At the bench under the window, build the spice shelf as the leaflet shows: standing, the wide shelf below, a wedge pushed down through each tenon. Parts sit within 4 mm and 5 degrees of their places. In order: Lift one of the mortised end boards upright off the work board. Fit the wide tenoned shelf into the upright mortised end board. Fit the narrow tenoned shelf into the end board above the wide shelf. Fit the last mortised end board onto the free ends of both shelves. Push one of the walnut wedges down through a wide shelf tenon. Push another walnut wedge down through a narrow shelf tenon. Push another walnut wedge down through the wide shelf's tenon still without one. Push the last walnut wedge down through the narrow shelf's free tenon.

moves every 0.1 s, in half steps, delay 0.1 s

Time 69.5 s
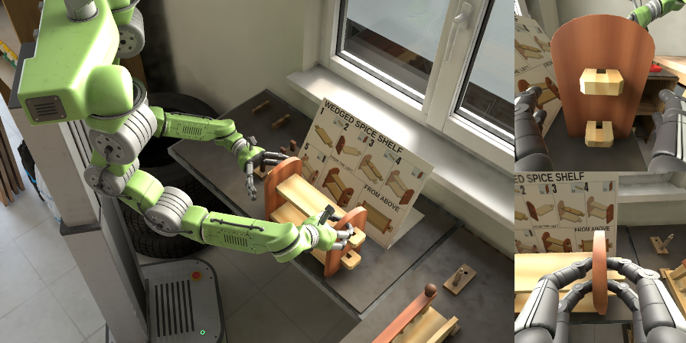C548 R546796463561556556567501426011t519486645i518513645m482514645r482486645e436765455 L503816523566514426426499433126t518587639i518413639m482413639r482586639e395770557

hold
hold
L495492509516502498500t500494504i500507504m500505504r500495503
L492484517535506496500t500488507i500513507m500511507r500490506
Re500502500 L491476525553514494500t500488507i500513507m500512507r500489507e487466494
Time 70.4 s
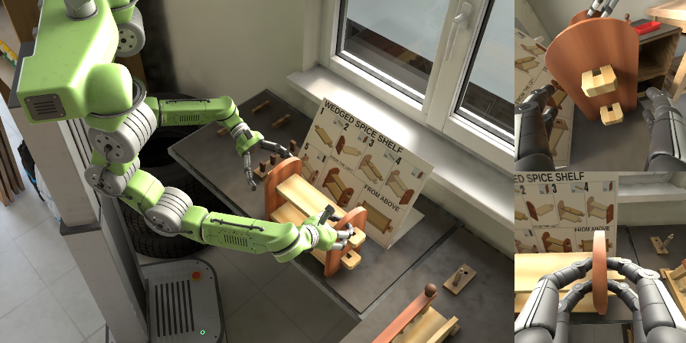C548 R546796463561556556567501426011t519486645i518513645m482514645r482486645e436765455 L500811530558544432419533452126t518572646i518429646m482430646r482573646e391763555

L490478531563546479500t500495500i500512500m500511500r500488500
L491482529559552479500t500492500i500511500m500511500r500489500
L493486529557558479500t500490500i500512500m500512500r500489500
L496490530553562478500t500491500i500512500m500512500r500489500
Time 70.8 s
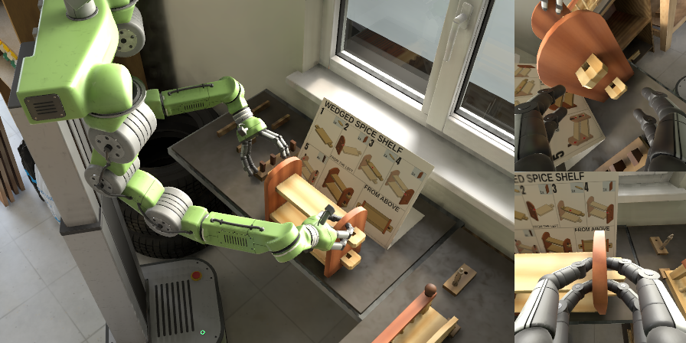C548 R546796463561556556567501426011t519486645i518513645m482514645r482486645e436765455 L498807536548564440417555492108t518566647i518443647m482441647r482560647e394761556

L500494530549566478500t500492500i500512500m500512500r500489500
L504500533547568477500t500492500i500512500m500512500r500489500
L508502533545570479500t500491500i500512500m500512500r500488500
L512506534542572483500t500490500i500512500m500512500r500488500
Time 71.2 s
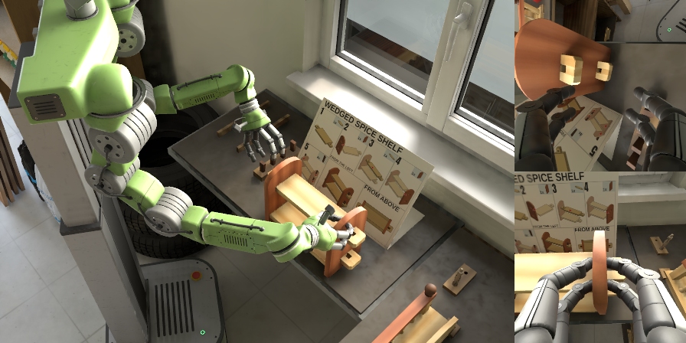C548 R546796463561556556567501426011t519486645i518513645m482514645r482486645e436765455 L498807544533580450441559555080t518554647i518458647m482457647r482546647e402761558

L516510534540572485500t500490500i500512500m500512500r500488500
L520514537538574486500t500490500i500512500m500512500r500488500
L524514539538574488500t500490500i500512500m500512500r500488500
L528518540537574492500t500488500i500505500m500505500r500487500
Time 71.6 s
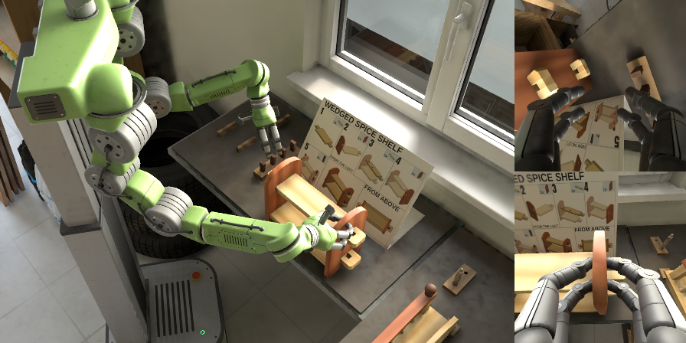C548 R546796463561556556567501426011t519486645i518513645m482514645r482486645e436765455 L501809551519590461488541590054t518542647i518472647m482470647r482532647e414761560

L532520540539572497500t500488500i500505500m500505500r500494500
L533522542538572499500t500487500m500504500r500494500
L535524542536570500500t500496499m500503499r500497499
L535530540536568504500t500493498i500513496m500513496r500486496
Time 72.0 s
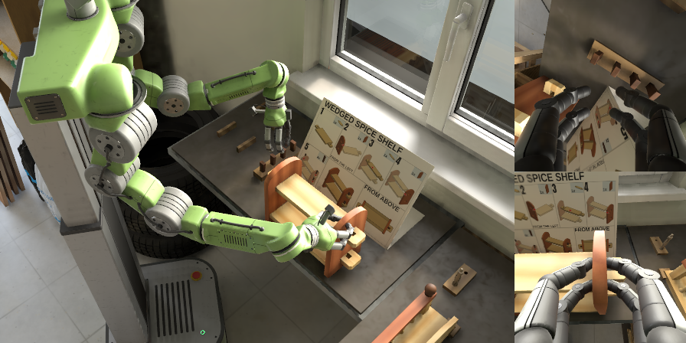C548 R546796463561556556567501426011t519486645i518513645m482514645r482486645e435765455 L507813560507597478533519592035t518529647i518479647m482477647r482522647e428761562

L534538538534560506500t500497500i500501500m500501500r500499500
L521550527522538505500t500496499i500505498m500504499r500495499
L507558511510516501500t500488497i500513495m500514495r500487495
L498554504t501500500i500497501m500498501r500503501
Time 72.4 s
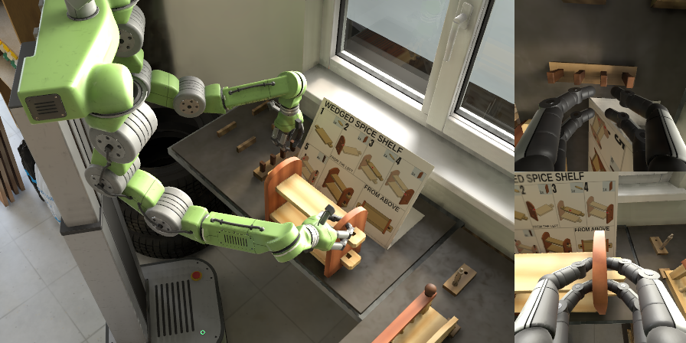C548 R546796463561556556567501426011t519486645i518513645m482514645r482486645e435765455 L514820569497600500572502570021t518522646i518485645m482484645r482515645e439762561

L496542502t500500501i500493502m500494502r500507502
L496522502
L496508500
hold
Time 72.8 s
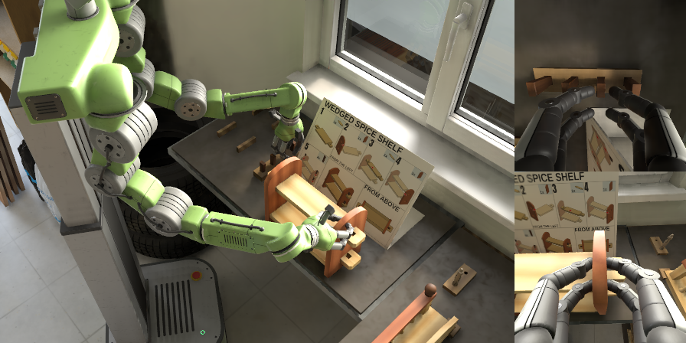C548 R546796463561556556567501426011t519486645i518513645m482514645r482486645e435765455 L514831570496600503574501567021t518519646i518483646m482483646r482518646e439765561

hold
hold
L500498502500498498500t500498500i500502500m500502500r500497500
L500500504t500496500i500504500m500505500r500495500
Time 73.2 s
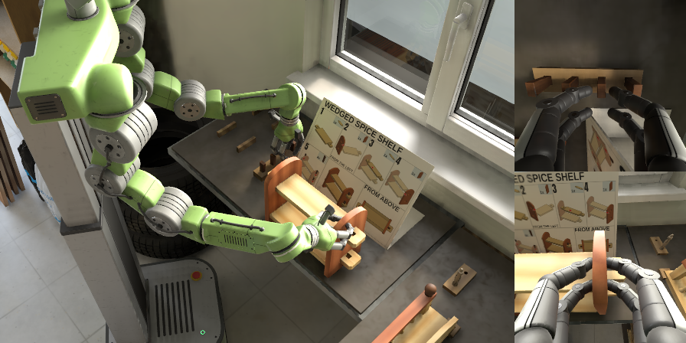C548 R546796463561556556567501426011t519486645i518513645m482514645r482486645e435765455 L514831569497600503574500567023t518519646i518481646m482481646r482519647e439765561

L500500504498500498500t500496500r500495500
Lt500496500i500504500m500505500r500495500
Lt500496500i500504500m500505500r500495500
Lt500496500i500504500m500505500r500495500
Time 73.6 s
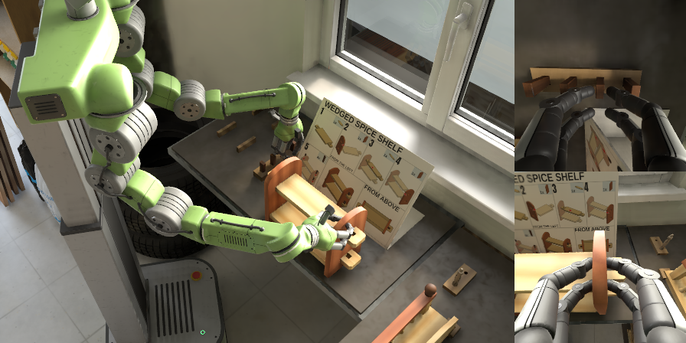C548 R546796463561556556567501426011t519486645i518513645m482514645r482486645e435765455 L514831570498600502574500567015t518515646i518485646m482485646r482515647e438765561

Lt500496500i500504500m500505500r500495500
Lt500501500i500499500m500505500r500495500
L498492500t500501500m500505500r500495500
L498486500m500505500r500495500
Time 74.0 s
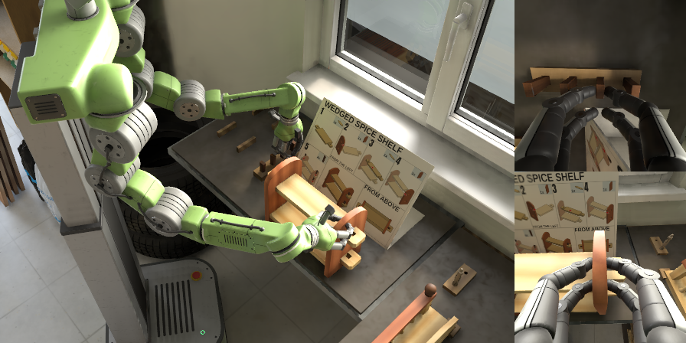C548 R546796463561556556567501426011t519486645i518513645m482514645r482486645e435765455 L514831570498600502574500567010t518512647i518486647m482491647r482509647e438765561

L498484500t500493498i500509497m500507497r500493497
L496486502502500502500t500483493i500524489m500520488r500479488
L491490507511500509500t500499500i500501500m500503499r500497499
L486496512520500516500t500500501i500500501m500506498r500494498
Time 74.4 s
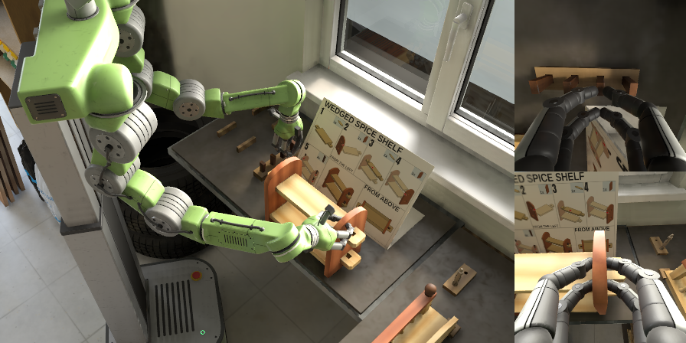C548 R546796463561556556567501426011t519486645i518513645m482514645r482486645e435765455 L514828570498600503574500567000t518507645i518493644m482494646r482506646e438764561

L486502516524500521500t500498499i500502499m500510496r500490496
L486506516525500523500t500500501i500498502m500502500r500498500
L486508514525500523500t500498501i500501502m500502500
L486508514524500521500
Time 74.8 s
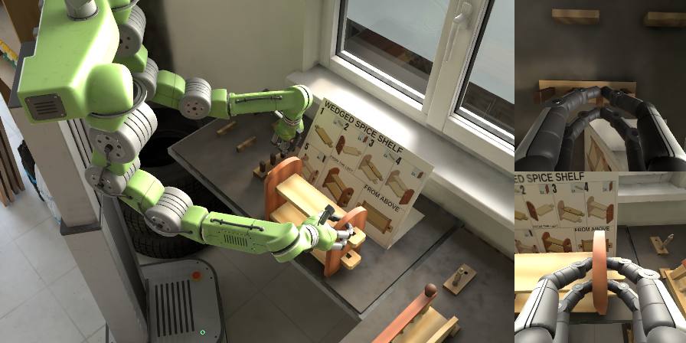C548 R546796463561556556567501426011t519486645i518513645m482514645r482486645e435765455 L511829573484597518574500567000t518507645i518493645m482494647r482506647e444762559

L489506511515500512500t500497500i500504500
L491502507t500495498i500509496m500512495r500488495
L491494505t500485491i500522487m500526485r500474485
L493486505500498500500t500477485i500533477m500537474r500462474
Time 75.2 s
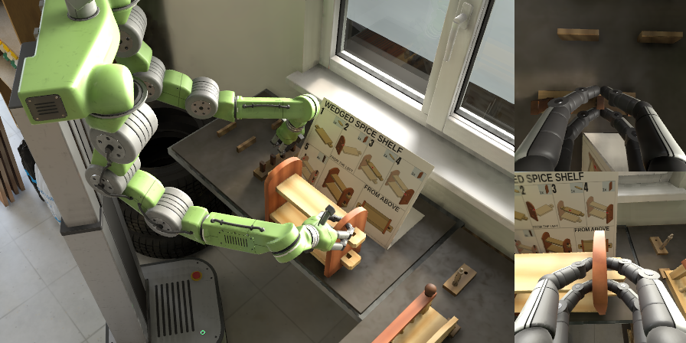C548 R546796463561556556567501426011t519486645i518513645m482514645r482486645e435765455 L510829575475592529574499567000t518506647i518493647m482493648r482507648e449760558

L496468504498490500500t500476484i500534476m500539472r500460471
L498450496494480499500t500477485
L504454484486460496500i500533477
L507466477480442496500t500478486
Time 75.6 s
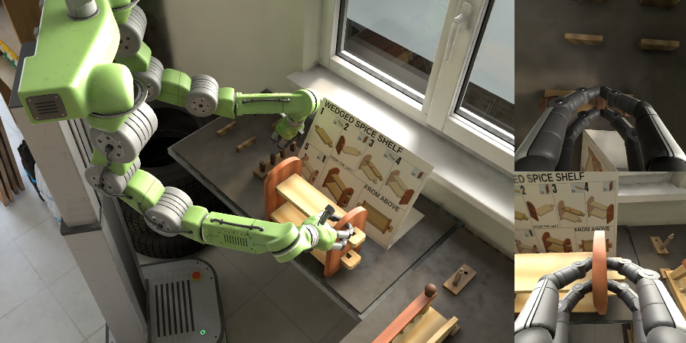C548 R546796463561556556567501426011t519486645i518513645m482514645r482486645e435765455 L509825575473593527571500571000t518504645i518495645m482493648r482507648e449757558

L505476472478430497500
L502480470480426498500
L496484469482424500500
L492486469484424502500
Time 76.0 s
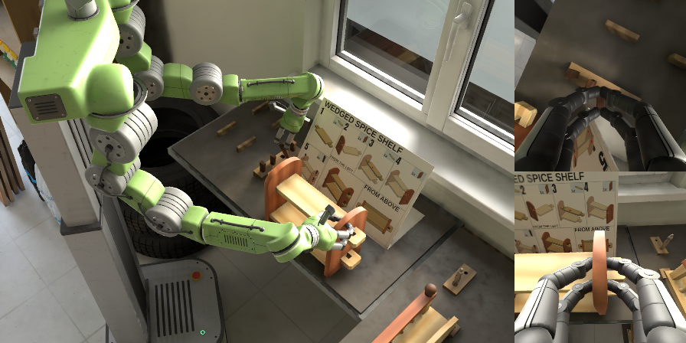C548 R546796463561556556567501426011t519486645i518513645m482514645r482486645e435765455 L510819569470595502535509593000t518504645i518495645m482493648r482507648e452749562

L488490468485422504500
L486494468487420505500
L482498468487420507500
L478500465487422507500
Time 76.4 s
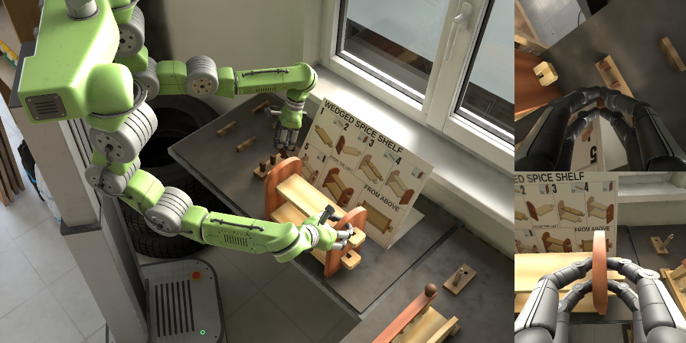C548 R546796463561556556567501426011t519486645i518513645m482514645r482486645e435765455 L509816561476594474473519594000t518504645i518495645m482493648r482507648e448746565

L476504467487422509500
L474504467487422509500
Rt499523488i500467481r500534480 L472506464485422510500e427522491
Re502502500 L472506464481424510500e421540489
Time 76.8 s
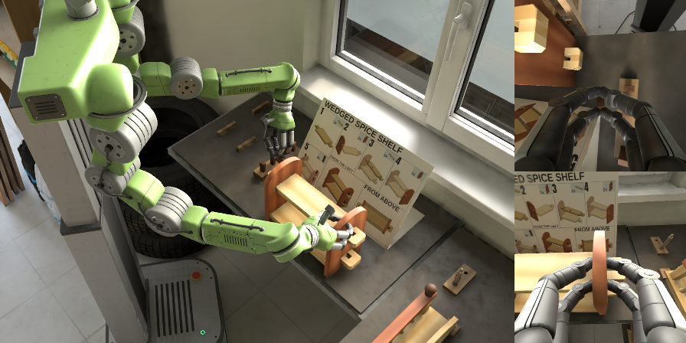C548 R546796463561556556567501426011t519486645i518513645m482514645r482486645e435765455 L505817553492590457425523562000t518504645i518495645m482493648r482507648e435747565

L472506464479426510500e415542486
L472504464477426509500
L472506462475428509500
L474504463471430509500
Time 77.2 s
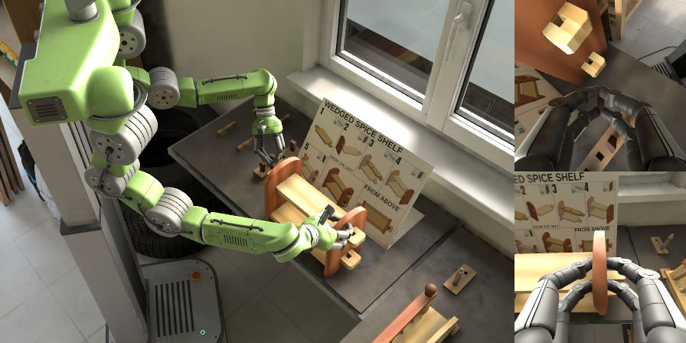C548 R546796463561556556567501426012t518486645i518513645m482514645r482486645e436766455 L500818545514583446403522510000t518504645i518495645m482493648r482507648e417754562

L476500463467434508500
L480498463463436508500
L487496460461438505500
L495498455461444503500
